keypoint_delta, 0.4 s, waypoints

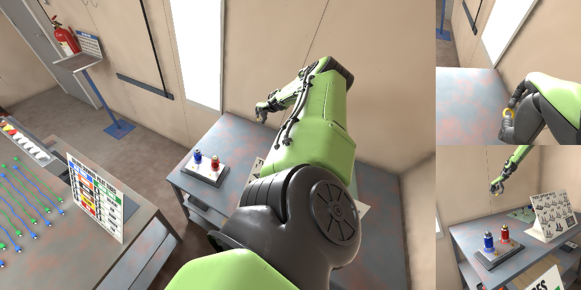R 218 602 677, 0 100 0, -20 0 98, 8, tips 18 31 107, 18 62 108, 6 45 65, -10 42 57. Base. Head -52 50. Camera 1690, 0 77 64, 100 0 0

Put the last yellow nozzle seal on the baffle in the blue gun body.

R499500499499501509502501494t500503499i501496498m500500500r500500500 B500500617
